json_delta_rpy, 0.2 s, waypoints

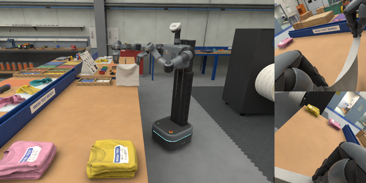R 644 -267 269, 3 13 -99, 70 71 11, 0, tips 15 44 124, 24 51 125, 6 49 125, -13 47 121. L 475 -130 268, 18 -23 -96, -96 -26 -12, 0, tips 16 -42 124, 24 -51 125, 6 -48 125, -13 -48 121. Base. Camera 1474 1349 606, -52 -78 -35, -83 56 1

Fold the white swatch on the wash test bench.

{"right": {"position": {"x": 5.5, "y": 6.8, "z": 11.7}, "rotation": {"roll": -1.5, "pitch": 1.0, "yaw": 4.5}, "thumb": {"thumb_x": 3.2, "thumb_y": 17.8, "thumb_z": -6.4}, "index": {"index_x": -0.9, "index_y": -11.3, "index_z": -3.8}, "middle": {"middle_x": 0.0, "middle_y": -6.1, "middle_z": -3.0}, "ring": {"ring_x": -0.4, "ring_y": -0.1, "ring_z": 0.0}}, "left": {"position": {"x": -11.6, "y": -10.9, "z": 11.8}, "rotation": {"roll": -1.0, "pitch": 2.0, "yaw": 2.5}, "thumb": {"thumb_x": 6.2, "thumb_y": -33.0, "thumb_z": -17.3}, "index": {"index_x": -2.0, "index_y": 21.7, "index_z": -10.9}, "middle": {"middle_x": 0.0, "middle_y": 10.6, "middle_z": -6.3}, "ring": {"ring_x": 0.5, "ring_y": 0.0, "ring_z": 0.0}}}
